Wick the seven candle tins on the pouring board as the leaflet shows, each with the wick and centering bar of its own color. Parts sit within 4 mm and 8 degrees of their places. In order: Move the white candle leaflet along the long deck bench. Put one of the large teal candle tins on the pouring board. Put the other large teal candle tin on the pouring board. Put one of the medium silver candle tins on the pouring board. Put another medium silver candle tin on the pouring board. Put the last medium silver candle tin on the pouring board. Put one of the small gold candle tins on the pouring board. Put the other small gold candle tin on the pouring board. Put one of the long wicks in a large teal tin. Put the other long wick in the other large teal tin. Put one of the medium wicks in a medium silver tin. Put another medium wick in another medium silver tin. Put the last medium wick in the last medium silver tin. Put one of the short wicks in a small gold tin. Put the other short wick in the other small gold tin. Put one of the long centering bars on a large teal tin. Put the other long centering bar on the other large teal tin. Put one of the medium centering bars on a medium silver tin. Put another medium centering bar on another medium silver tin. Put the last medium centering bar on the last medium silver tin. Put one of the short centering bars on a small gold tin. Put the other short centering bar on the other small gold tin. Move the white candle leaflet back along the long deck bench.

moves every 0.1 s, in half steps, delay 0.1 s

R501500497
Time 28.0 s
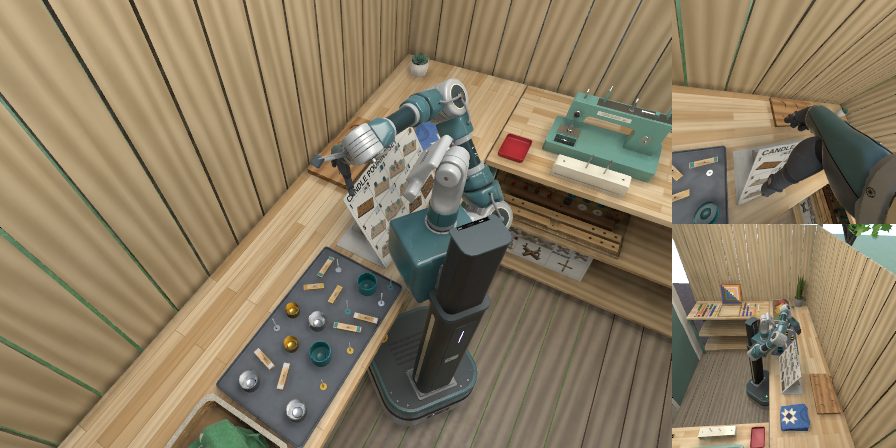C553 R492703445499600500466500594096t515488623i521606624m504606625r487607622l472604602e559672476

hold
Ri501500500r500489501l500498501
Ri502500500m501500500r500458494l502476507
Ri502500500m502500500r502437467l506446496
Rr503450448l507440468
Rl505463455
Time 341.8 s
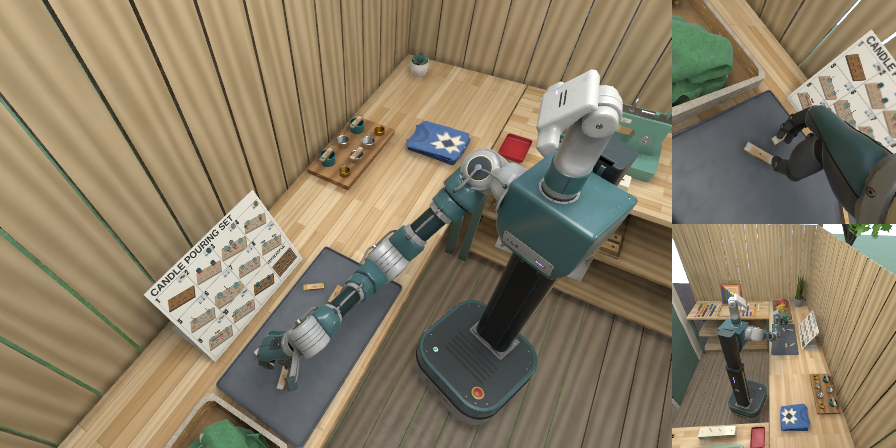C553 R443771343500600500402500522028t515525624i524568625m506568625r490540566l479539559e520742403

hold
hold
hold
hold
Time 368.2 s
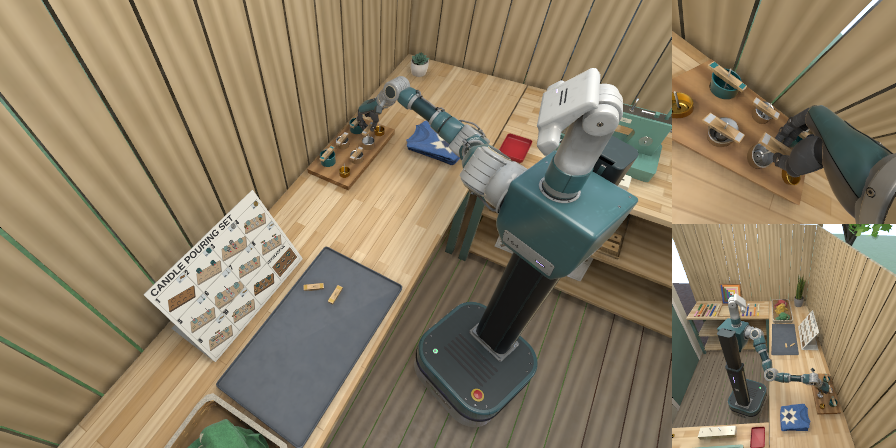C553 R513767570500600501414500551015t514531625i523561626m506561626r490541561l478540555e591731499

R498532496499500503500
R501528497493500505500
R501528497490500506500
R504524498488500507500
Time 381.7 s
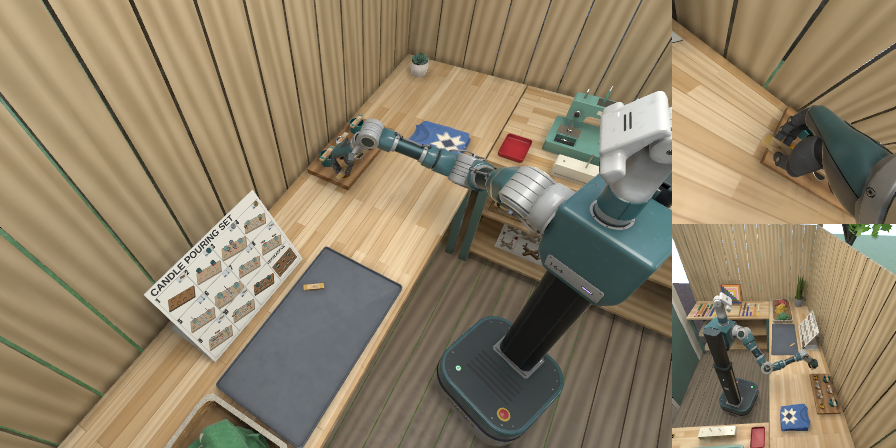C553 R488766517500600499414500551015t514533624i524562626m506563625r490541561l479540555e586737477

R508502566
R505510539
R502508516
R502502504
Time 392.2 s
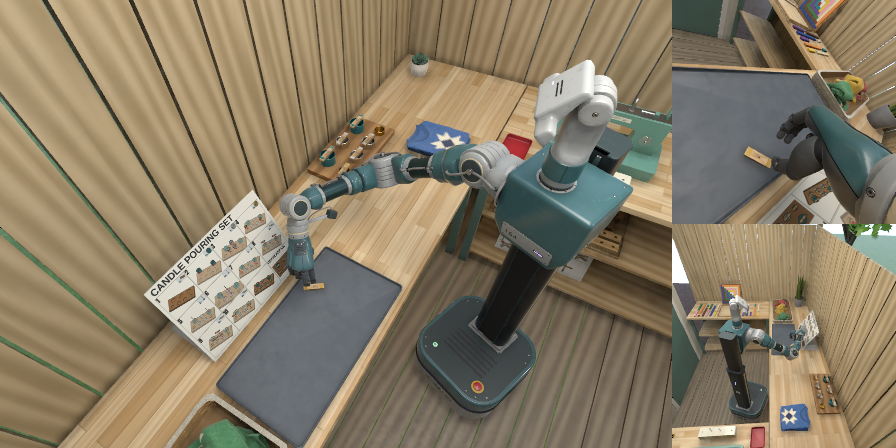C553 R462771411500600500507500400028t515526624i523568625m506569625r490540566l479539560e525734478

R503498501
hold
hold
hold
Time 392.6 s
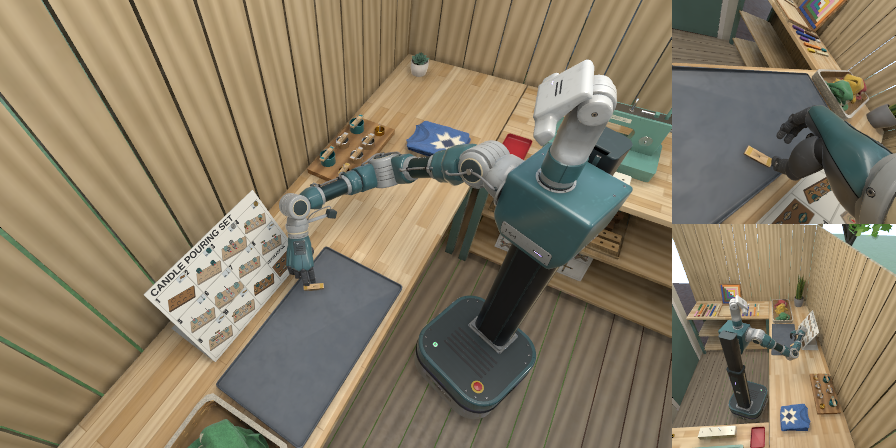C553 R462771412500600500507500400028t515526624i523568625m506569625r490540566l479539560e525734479

R503518503
R504538505
R506562504
R505572502
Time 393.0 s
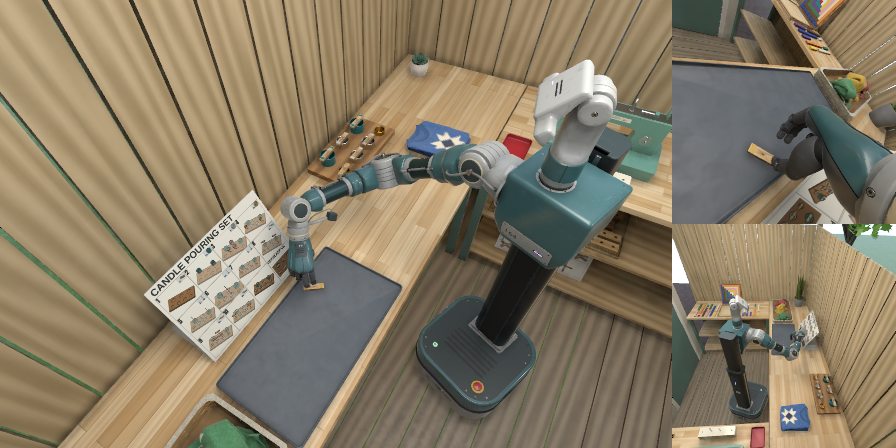C553 R462776412500600500507500400028t515526624i523568625m506569625r490540566l479539560e526735478

R504570500
R502554499
R504538499
R504526500
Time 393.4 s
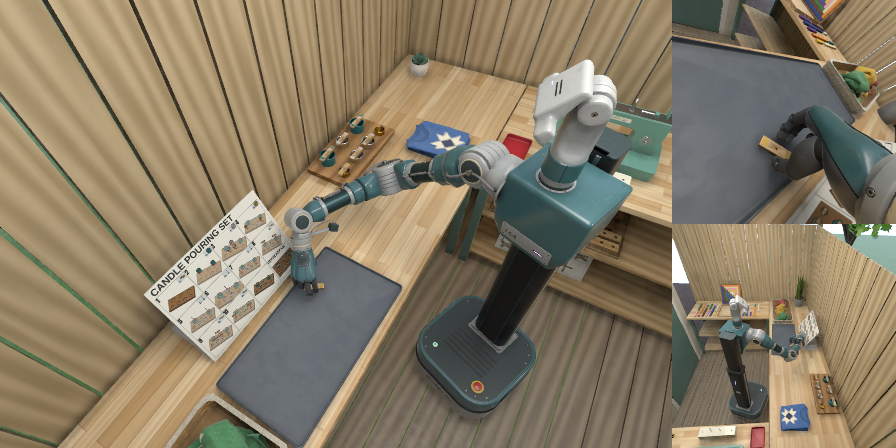C553 R462789413500600500507500400028t515526624i523568625m506569625r490540566l479539560e528740476

R503514501
hold
R502502499
Rt500499500
hold
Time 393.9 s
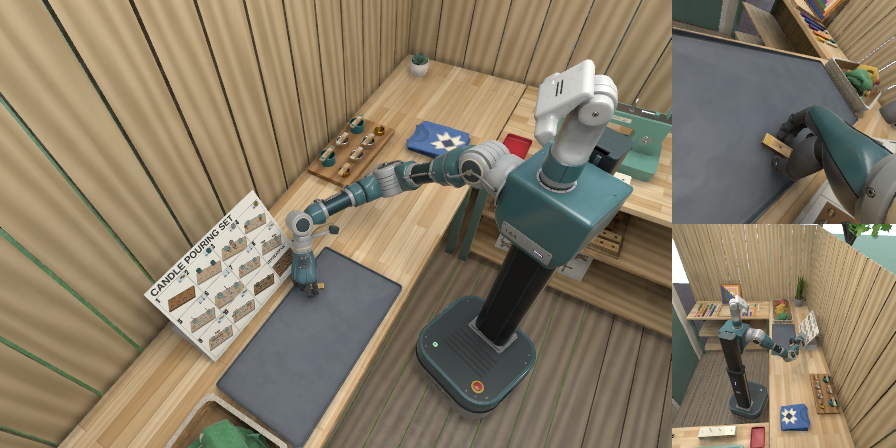C553 R462791413500600500507500400028t515526624i523568625m506569625r490540566l479539560e528741475

R504500500
R504496500
R503494501t500505500i500494500m500494500
Rt500510500i500489500m500489500
R502496499t500503500i500499500m500499500l500500499
Rt500504499i500498499m500498499r500500498l500500498
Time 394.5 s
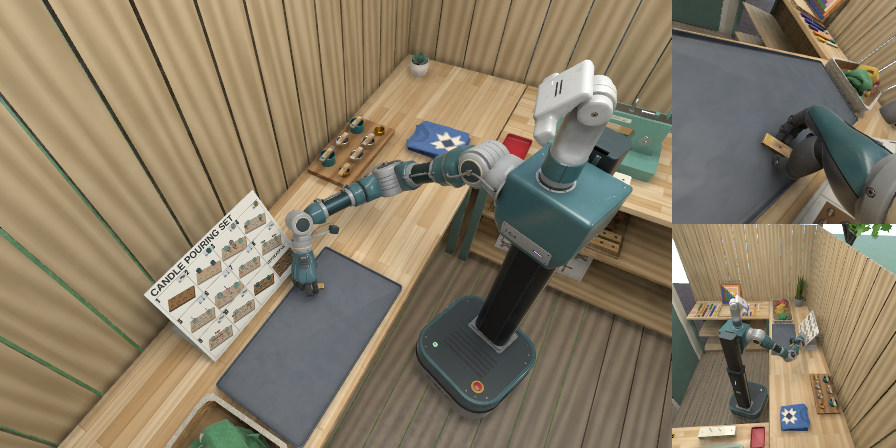C553 R462791413500600500507500400018t515530624i524563626m506563626r490540566l479539560e528741476

Rt501505499i500498499m500497499r500500497l500500497
Rm500496499
Rr500500497l500500498
Rt500505499l500501498
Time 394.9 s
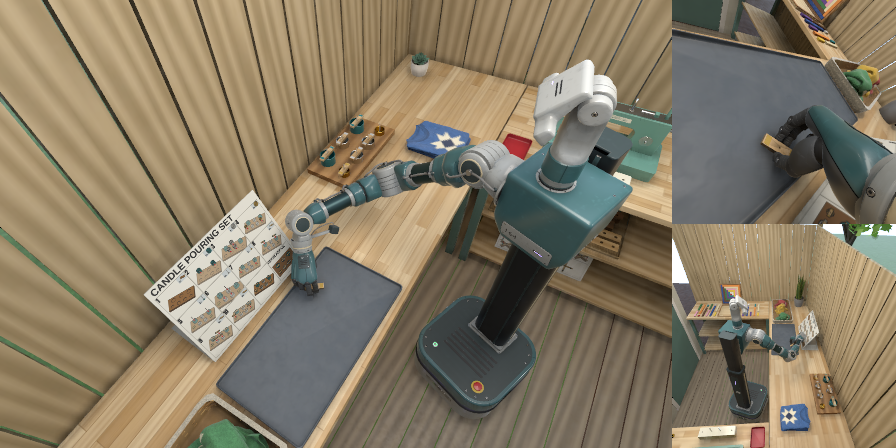C553 R462791413500600500507500400015t515532624i524562625m506561625r491540563l479539557e528741475

R502490499r499501498
R502474499
R503458501
R503448501
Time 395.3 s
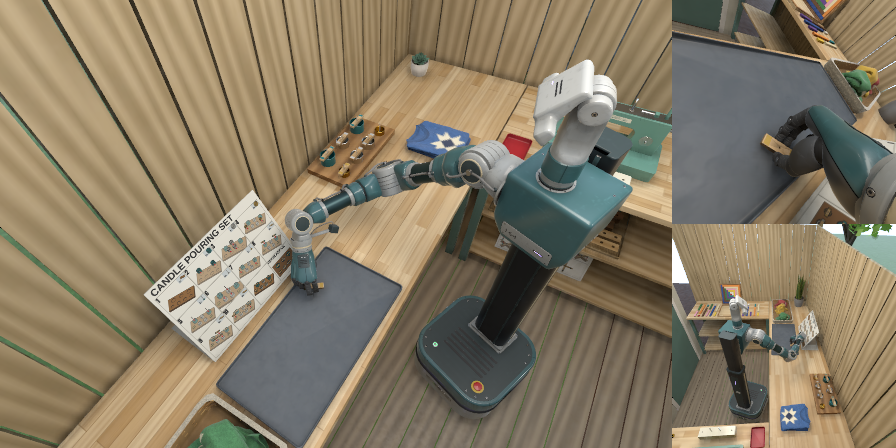C553 R462789413500600500507500400015t515532624i524562625m506561625r490541561l479540555e528740476

R504454500
R502472499
hold
hold
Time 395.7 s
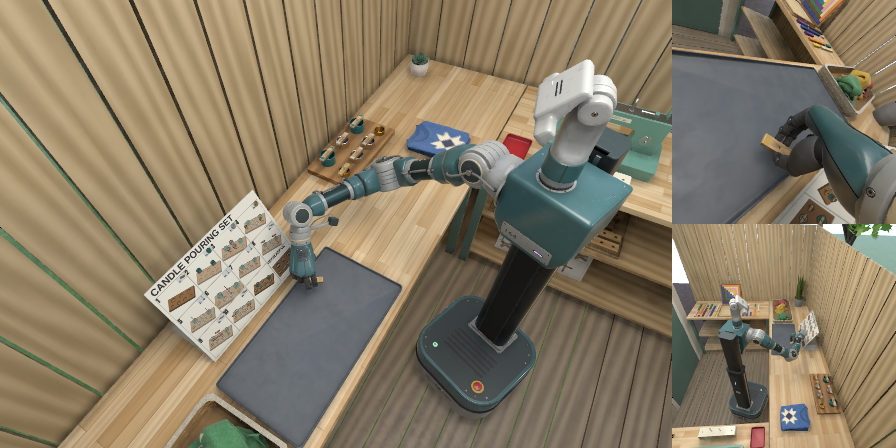C553 R462781413500600500507500400015t515532624i524562625m506562625r490541561l478540555e527737478

hold
R511496523
R521494552500504500500
R531492584500512500500
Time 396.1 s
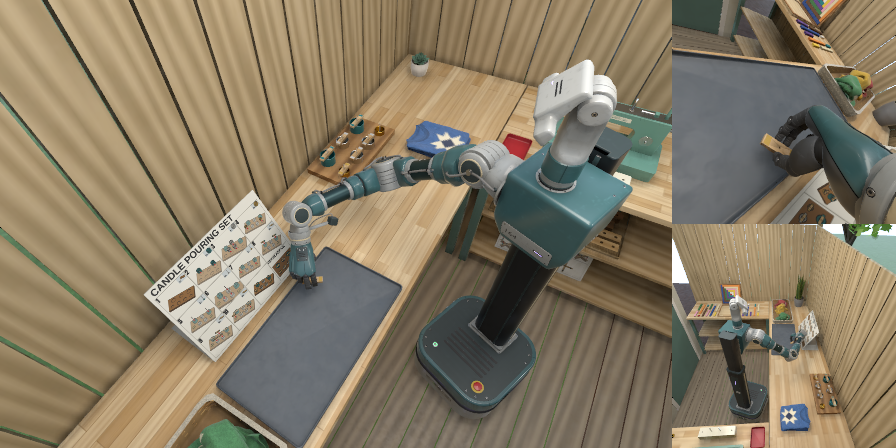C553 R462781414500600500507500400015t515532624i524562625m506562625r490541561l478540555e528737479

R538490601500520500500
R541488609502530499500
R542488606502538499500
R540490600502542499500e594508547
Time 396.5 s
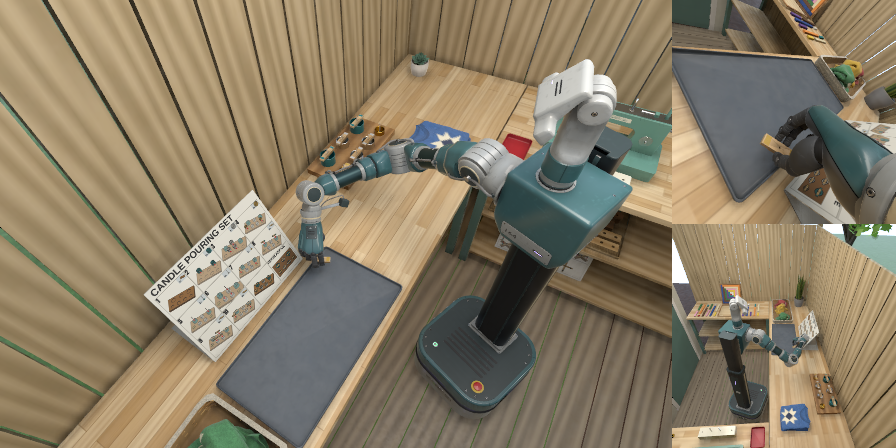C553 R469779433500600500494499400015t515532624i524562625m506562625r490541561l478540555e540733494

R536490597502542499500
R536490596502542499500
R535492594502542499500
R537492593502540499500
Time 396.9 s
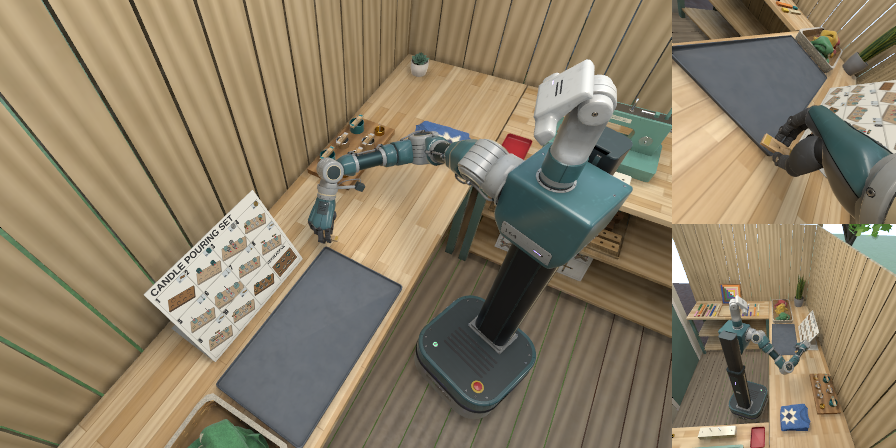C553 R476776452499600500466500406015t515532624i524562625m506562625r490541561l478540555e559734502

R535492594502540499500
R535492594502542499500
R534492592502542499500
R536490591502542499500
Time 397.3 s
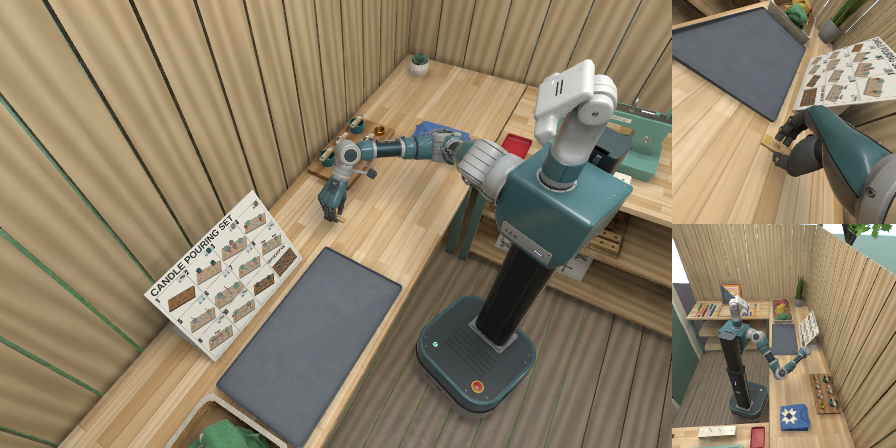C553 R483775472499600500440500420015t515532624i524562625m506562625r490541561l478540555e576736504

R536490591502540499500
R534490592502540499500
R533492590500542500500
R533492590500542500500
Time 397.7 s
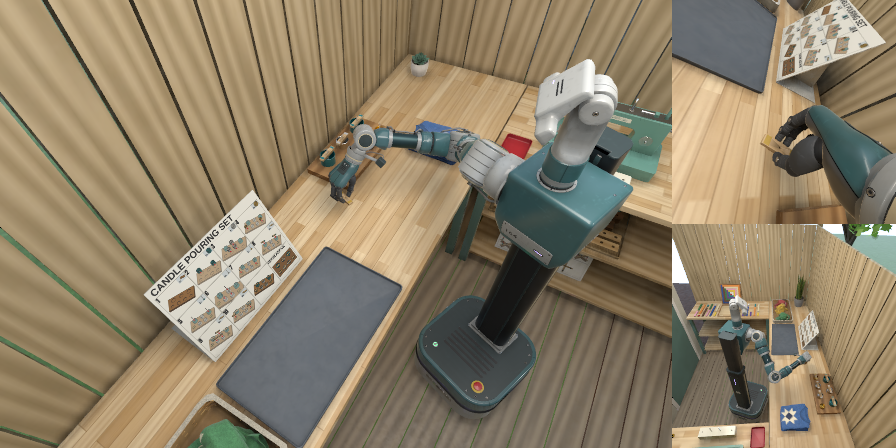C553 R490773491499600501420500440015t515532624i524562625m506562625r490541561l478540555e589737503

R533490590502542499500
R534490592502540499500e527508487
R533490590502540499500e518520480
R533492590502540499500e515516483
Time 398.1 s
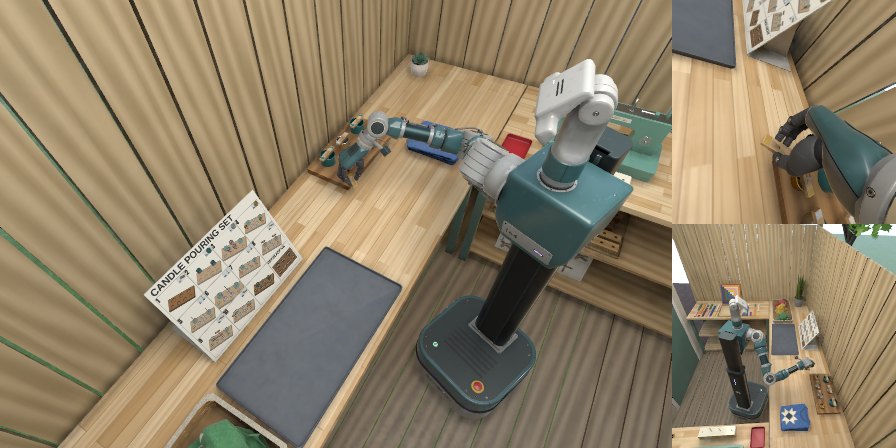C553 R497771510500600500406500466015t515532624i524562625m506562625r490541561l478540555e598737501

R533490590502542499500
R533490590502542499500
R533490590502542499500
R533490590502540499500m500499500
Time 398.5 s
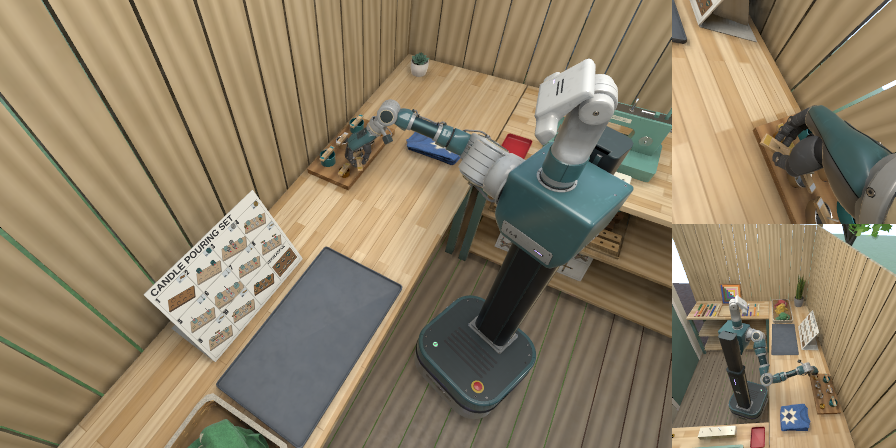C553 R504769529500600500400500494015t515532624i524562625m506562625r490541561l478540555e601738499

R533490590502540499500
R533490590502542499500
R534490592502542499500
R536488596502540499500e480498508
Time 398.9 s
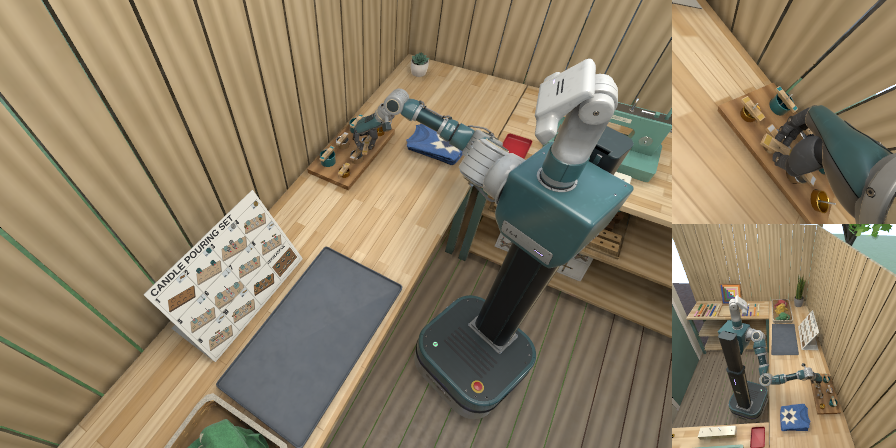C553 R510767548500600501403500523015t515532624i524562625m506562626r490541561l478540555e603736500

R536488602502536499500e466502507
R537488604502530499500
R540488607502522499500
R538490601503512501500
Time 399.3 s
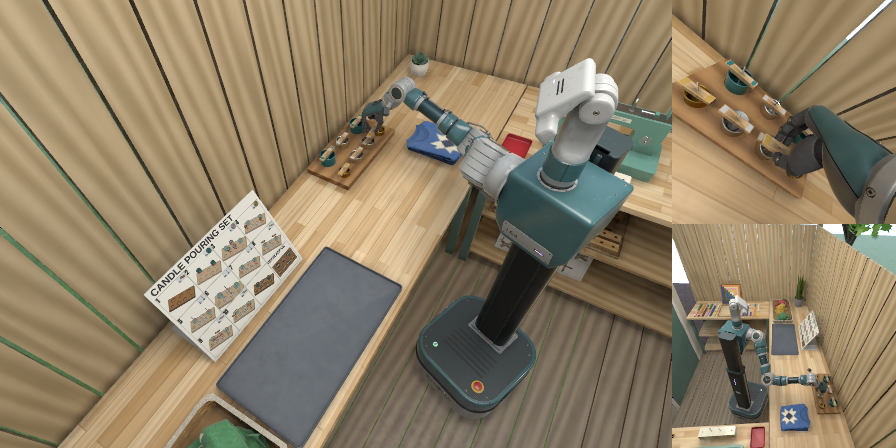C553 R518765568500600500412500547015t515532624i524562625m506562626r490541561l478540555e598735502

R533494590
R523504564
R513510538502500499500
R506510515
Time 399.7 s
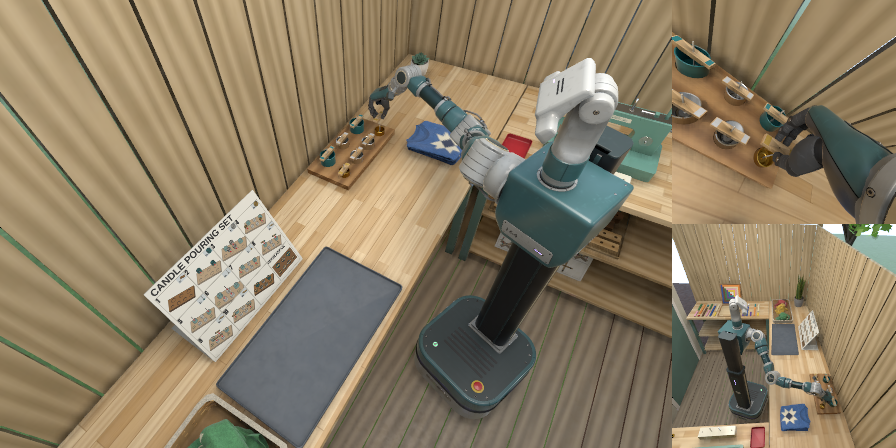C553 R525765587500600500415500552015t515532624i524562625m506562626r490541561l478540555e592727508

hold
hold
hold
hold
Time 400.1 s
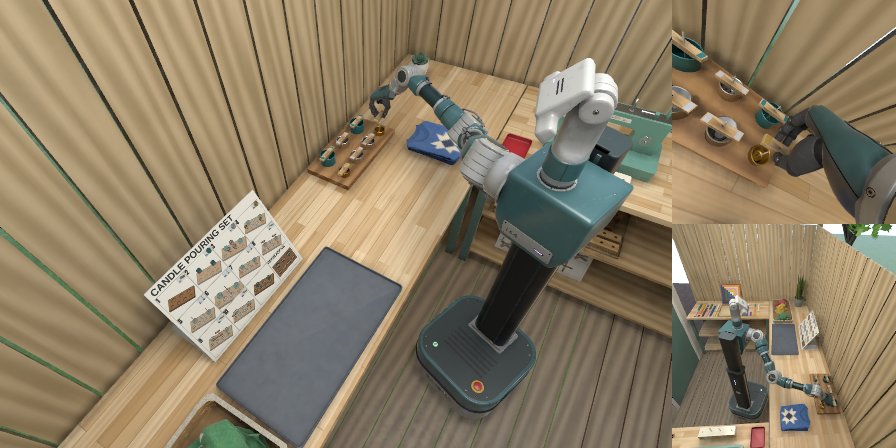C553 R525766589500600501415500552015t515532624i524562625m506562626r490541561l478540555e591727509

hold
R498498494
R497498493
hold
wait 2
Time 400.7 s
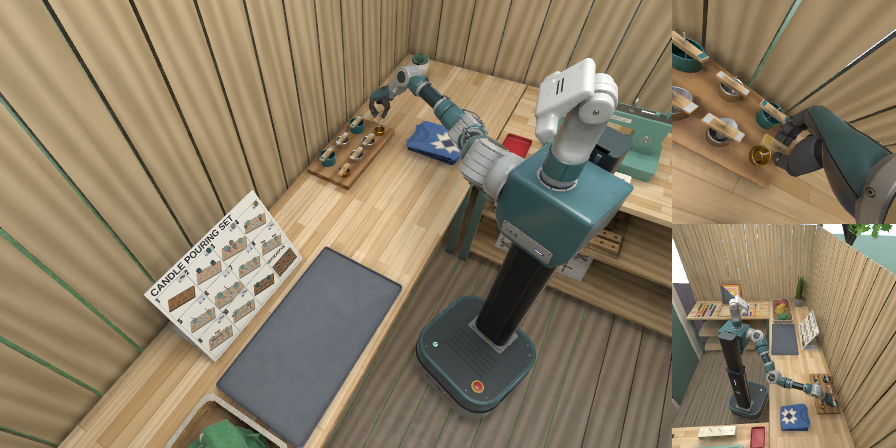C553 R525766589500600501415500552015t515532624i524562625m506562626r490541561l478540555e591727508

R502516495
R502532495502498499500
R502538495
R501530497
R501528497493500505500
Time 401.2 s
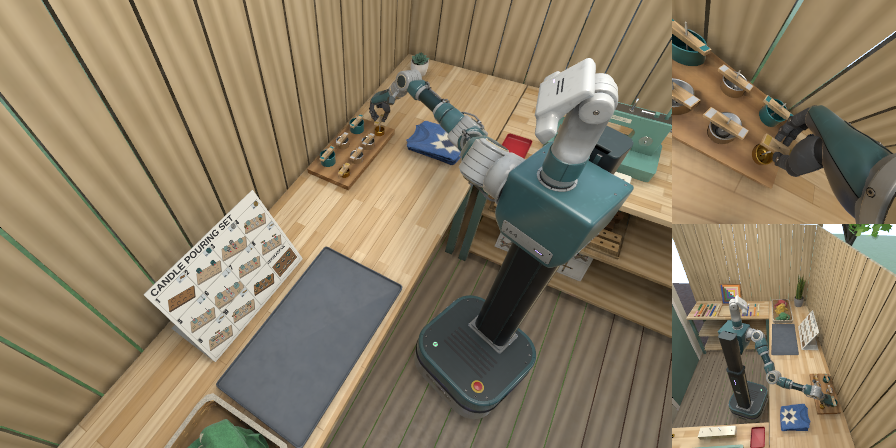C553 R525771589500600502414500551015t515532624i524562625m506562626r490541561l478540555e591729507

R501528497487500510500
R501526497483500511500
R502522499486500508500
R499516498491500506500
